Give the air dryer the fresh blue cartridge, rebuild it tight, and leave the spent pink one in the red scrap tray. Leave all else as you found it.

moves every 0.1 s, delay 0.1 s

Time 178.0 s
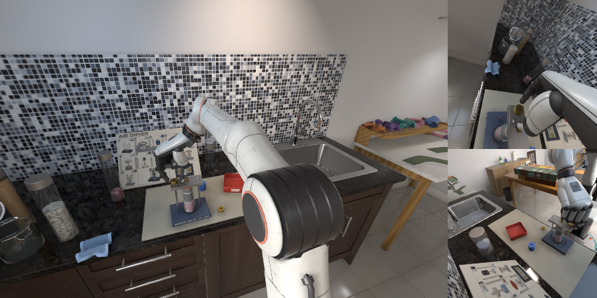C528 R451606393502600501402502518021t522537677i522597678m509562598r486558587l470556580e520545295

R501499498500510500500i500499500m500500503
R501498498500518500500m500500503r500500503l500500503
R501498499501526500500m500500503r500500503
R501498498501529500500m500500503r500500503l501500502
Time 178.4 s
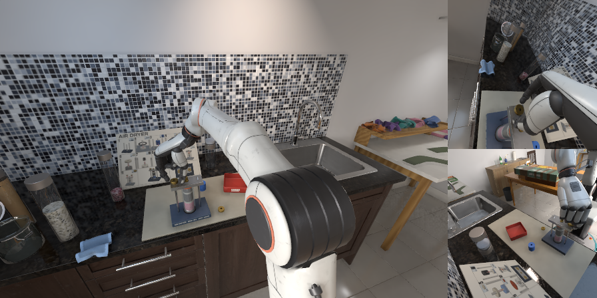C528 R451606393503600499408503539021t521537677i522597679m509561601r486558590l469556583e522543288

R501499498501529500500m500500503
R501499499501529500500m500501503r500499502
R501499499502528500500
R501499499502527500500
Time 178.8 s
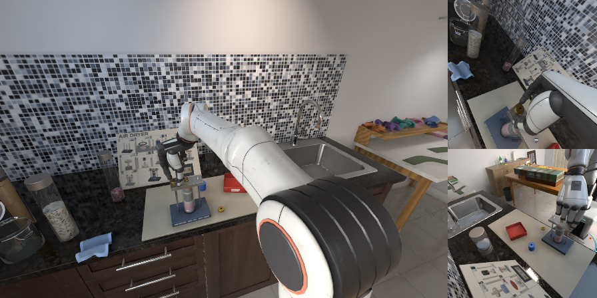C528 R452606394502600498434503575021t521537677i522597679m509561605r486557593l470556585e524541279

R501498499501528499500
R501498499501528499500
R500499499501529499500
R501500499500532499500
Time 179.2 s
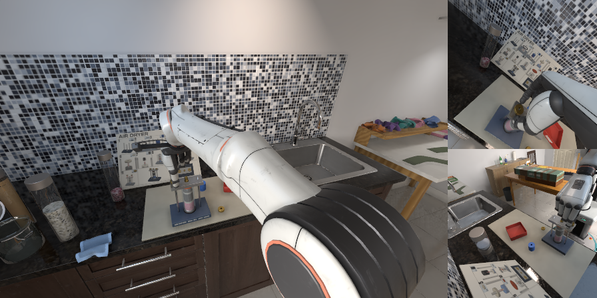C528 R452606394501600498471502596021t521537677i522597679m509562606r486557594l470556585e523541277

R501500500500535498500
R500500500500537498500
R500499499500538498500
R501500499500539498500
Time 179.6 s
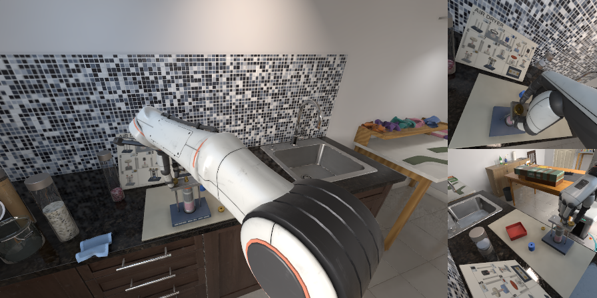C528 R452606394500600498518502598021t521537677i522597679m509562606r486557594l470556585e518542281

R501500500499538499500
R500501500499535499500
R500501499499529498500
R500501498499521498500
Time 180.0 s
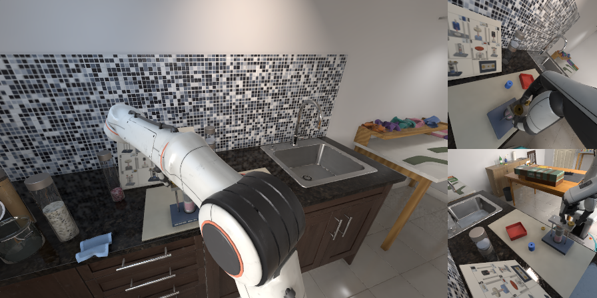C527 R452601393498600499572502569021t521537677i522597679m509562606r486557594l470556585e503544293

R501500499498513499500
R502500499498507499500
hold
hold
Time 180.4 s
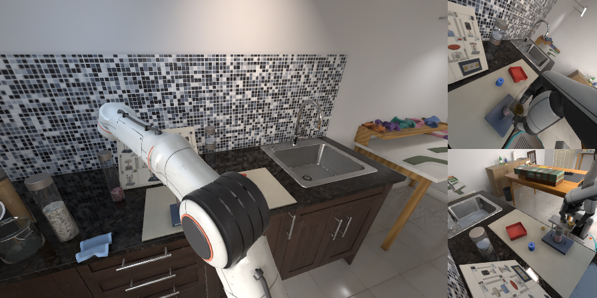C527 R452601393499600498583502555021t521537677i522597679m509562606r486557594l470556585e499547297

hold
Rt500507500i500494500
hold
Rt500507499i500493499
Rt500506499i500493499
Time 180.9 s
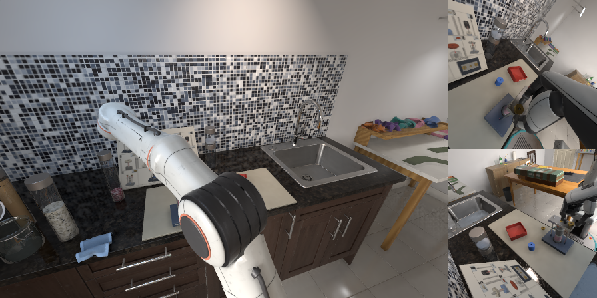C527 R452601393500600498583502555013t521542677i522592679m509562606r486557594l470556585e499547297

Rt500503499i500495499
Rt501509497i501490497m500500497r500501497l500500498
Rt501516495i502484495m500499495r500500496l500500496
Rt502518495i503482495r500500496l501500496
R501498499500498501500m500500495r500500496l501501496
R501498499500494501500m500500495r500500496l501501496
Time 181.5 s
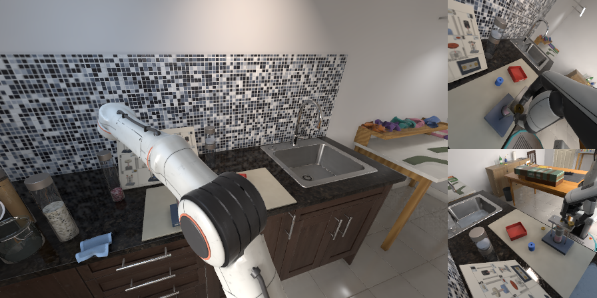C528 R452606393500600497583502555010t521544676i522589678m509561601r486557590l470556581e500551297

R502498499501487500500t501517495r500500496
R501498499501479500500m500500496r500501496l500501497
R501498500500472501500m500500496r499501496l500501497
R502498500500466501500
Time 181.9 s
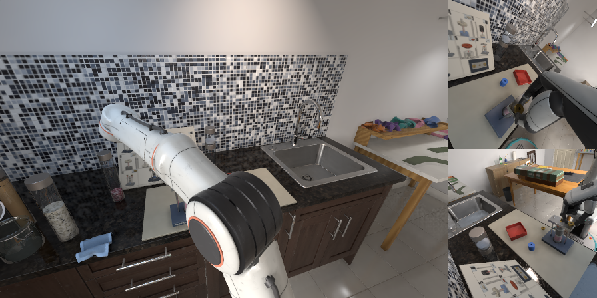C527 R452601393501600497567502575010t521545676i522590678m510562596r486557585l470557577e507542290

R502498499501462501500m500500496r499501496l500501497
R501498499501461502500
R501498499501462502500m500501497r500502498l500501498
R501498499501462502500
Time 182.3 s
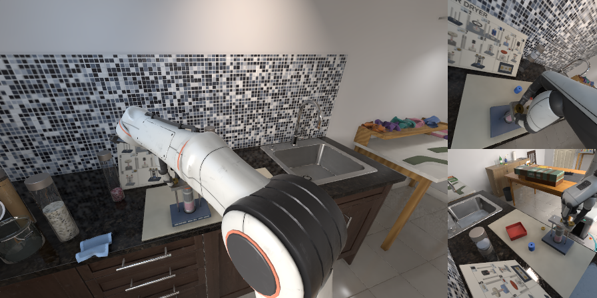C528 R452606394502600497516503599010t520544676i522589678m510562591r486558581l469559573e519542281

R501498499501464502500t503517495m499502498r500502499l500501499
R501498499501468502500
R501498499500471502500
R501498499500472502500
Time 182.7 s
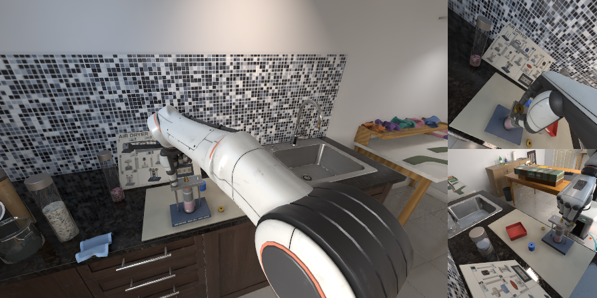C528 R452606394503600499464502593011t521545676i522589678m509564589r486560580l469560572e523541277

R500498499500472502500
R500498499500473502500
R500499499499473501500
R500499499499471501500
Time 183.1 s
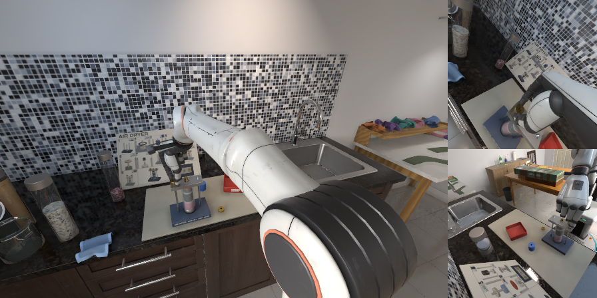C528 R451606394503600500429502570011t521544676i522589678m509564589r486560580l469560572e523541281

R500499499499471501500
R501499499499471501500
R501499499499474501500
R500499499499481501500
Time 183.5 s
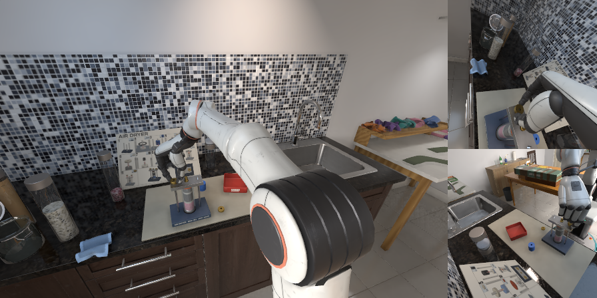C528 R451606393503600501405502533011t521544676i522589678m509564589r486560580l469560572e521544291

R500499499499489500500
R501499498499495500500
hold
hold
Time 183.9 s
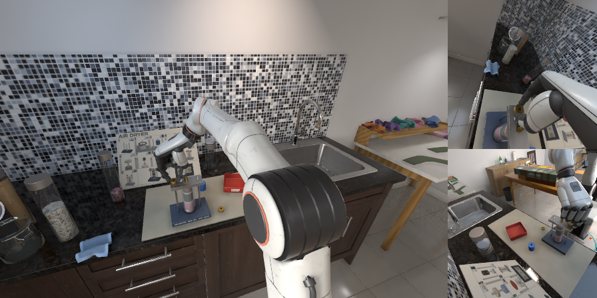C528 R451606393502600501402501518011t521544676i522589678m509564589r486560580l469560572e520545295

Rt503516496i502485495r500501499
Rt502507498i501493498
Rt500499500i500501500r500499500
Rt500499500r500499500
R501499499t500499500i500502500
Rt501498500i500502500
Rt501497500i500504500
Rt501494500i500505500m500498507r500497504l501498505
